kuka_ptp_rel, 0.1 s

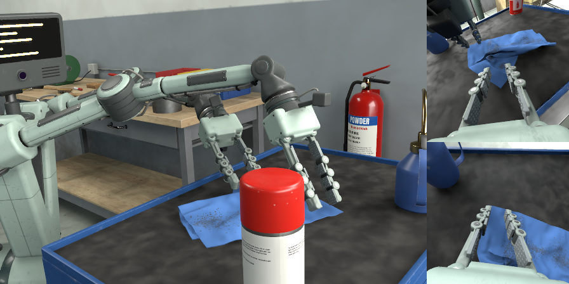R joints 111 1 112 30 40 69 36, 773 -512 30, 27 -51 -82, -88 -47 0, 32. L joints 109 -18 -110 43 -32 30 -31, 654 -391 29, 27 -83 -49, -95 -31 0, 35. Torso joints 256. Camera 576 -1196 331, 3 96 -27, 100 -4 -6

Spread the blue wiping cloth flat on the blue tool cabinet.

R: PTP_REL {A1 -0.08, A2 0.15, A3 -0.02, A4 -0.31, A5 -0.01, A6 0.09, A7 0.10}
L: PTP_REL {A1 -0.03, A2 0.12, A3 -0.01, A4 0.17, A5 -0.02, A6 -0.09, A7 -0.03}
